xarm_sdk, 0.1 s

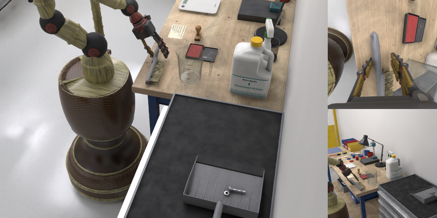R 339 69 935, 49 1 -87, 87 3 49, 56. Camera 828 -1435 2141, -21 67 -71, 96 28 -2
arm.set_servo_cartesian([339.2, 68.7, 935.3, 150.9, 0.7, 91.8])
arm.set_gripper_position(360)

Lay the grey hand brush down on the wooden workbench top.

arm.set_servo_cartesian([326.0, 68.7, 961.9, 151.0, 0.6, 91.8])
arm.set_gripper_position(451)
